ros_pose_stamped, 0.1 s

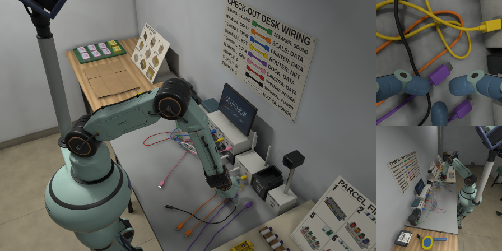R 487 -257 37, 47 18 -87, 71 -66 25, 24, tips 0 -20 133, 17 10 132, -17 10 133. Base. Camera -78 -919 1112, 36 68 -63, 88 -47 0
pose: {position: {x: 0.4874, y: -0.2570, z: 0.0374}, orientation: {x: 0.874, y: 0.411, z: 0.258, w: 0.019}}
gripper: {position: 0.0239}
thumb: {thumb_x: 0.0000, thumb_y: -0.0200, thumb_z: 0.1329}
index: {index_x: 0.0175, index_y: 0.0098, index_z: 0.1325}
middle: {middle_x: -0.0170, middle_y: 0.0102, middle_z: 0.1325}
base: {forward: 0.0000, left: 0.0000, turn_left: 0.000}

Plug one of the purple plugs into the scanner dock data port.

pose: {position: {x: 0.5055, y: -0.2507, z: 0.0254}, orientation: {x: 0.874, y: 0.411, z: 0.258, w: 0.020}}
thumb: {thumb_x: 0.0000, thumb_y: -0.0200, thumb_z: 0.1330}
index: {index_x: 0.0178, index_y: 0.0104, index_z: 0.1328}
middle: {middle_x: -0.0172, middle_y: 0.0104, middle_z: 0.1327}
